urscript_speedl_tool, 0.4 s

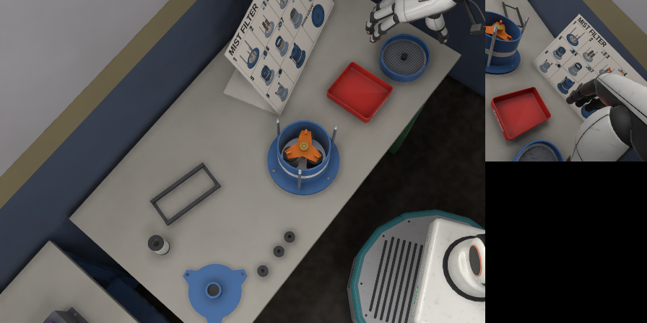R 321 1244 747, 0 100 1, -99 0 15, 136, tips 19 -27 170, 31 150 176, 6 159 176, -19 158 171, -39 152 143. Camera 2308, -9 95 31, 100 9 0

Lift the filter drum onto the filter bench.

speedl(in_tool([0.131, 0.099, -0.041, 0.00, 0.00, -0.55]), a=5)
rq_move(0)
set_thumb([0.000, 0.000, 0.000])
set_index([0.000, 0.000, 0.000])
set_middle([0.000, 0.000, 0.000])
set_ring([0.000, 0.000, 0.000])
set_little([0.000, 0.000, 0.000])
